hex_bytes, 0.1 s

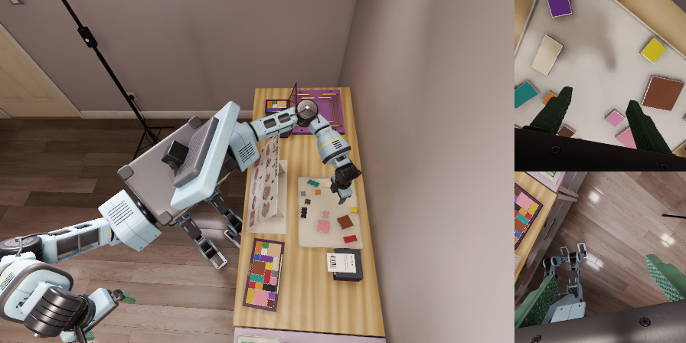R -437 780 42, 0 100 0, -73 0 -69, 110. L 289 1223 575, -1 100 0, 29 1 -96, 68. Base. Camera 1310, -6 86 51, 100 7 0

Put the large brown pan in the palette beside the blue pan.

8008008008008008000007F191E86E7FF8017D960A800800800
